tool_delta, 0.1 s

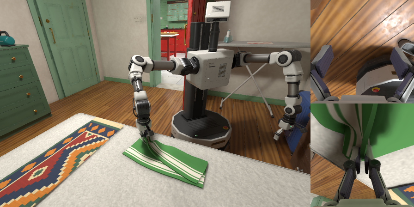R -79 582 732, -3 99 16, -88 5 -48, 6. L 836 715 865, 0 100 0, -94 0 -33, 96. Camera 1122, -1 45 89, 100 3 0

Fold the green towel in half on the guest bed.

R500502497501500500494 L500500500500500500500
